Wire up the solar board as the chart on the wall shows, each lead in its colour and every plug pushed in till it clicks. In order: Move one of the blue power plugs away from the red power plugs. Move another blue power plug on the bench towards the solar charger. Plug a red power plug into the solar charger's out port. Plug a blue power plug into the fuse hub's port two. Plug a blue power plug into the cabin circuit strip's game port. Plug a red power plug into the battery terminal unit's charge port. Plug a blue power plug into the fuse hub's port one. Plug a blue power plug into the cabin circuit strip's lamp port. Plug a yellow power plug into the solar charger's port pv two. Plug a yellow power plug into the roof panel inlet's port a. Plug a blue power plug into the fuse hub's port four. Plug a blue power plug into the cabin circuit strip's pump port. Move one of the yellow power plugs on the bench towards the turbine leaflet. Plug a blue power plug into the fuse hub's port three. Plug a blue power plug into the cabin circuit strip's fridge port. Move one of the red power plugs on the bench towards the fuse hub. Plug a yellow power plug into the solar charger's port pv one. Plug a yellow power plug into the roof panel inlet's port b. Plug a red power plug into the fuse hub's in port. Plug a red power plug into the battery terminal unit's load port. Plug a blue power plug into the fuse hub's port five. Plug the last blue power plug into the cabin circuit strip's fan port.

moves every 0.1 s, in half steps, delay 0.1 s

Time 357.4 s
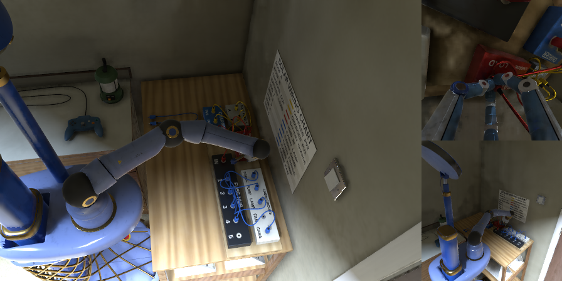C556 R554816452496585552495448585003t500498642i513504645m487504645e478744421

R482434503482496496500t500498500i501501499m499501499
R475420503467488491500t500497500i502502500m499502499
R472424505459472487500t500486503i508506501m493506501
R469434505457460484500t500479504i512509502m486511502
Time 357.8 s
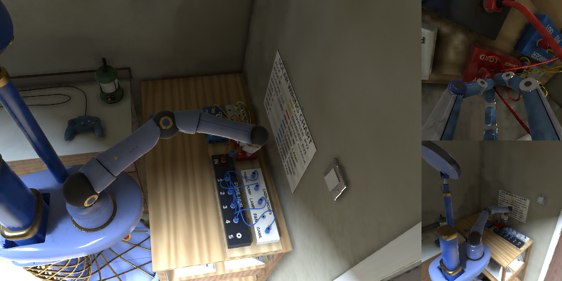C556 R551804452497591541490459591008t500495642i514505645m485505645e472736425

R461444511460452484500t500477503i516511501m484512501
R451456517466446487500t500478502i517512501m484512501
R446470524477440489500t500485500i511508500m490507500
R442482526488436494500i505504500m496503500
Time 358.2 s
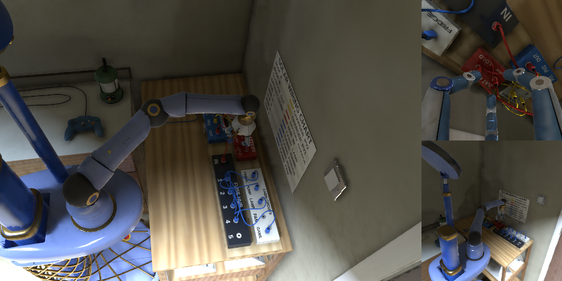C556 R543792454499599513455488589051t500468646i530516647m469517646e463731433

R441492527494434499500t500497500
R444496528497434502500e460492523
R448500527498434504500
R451502527501436504500
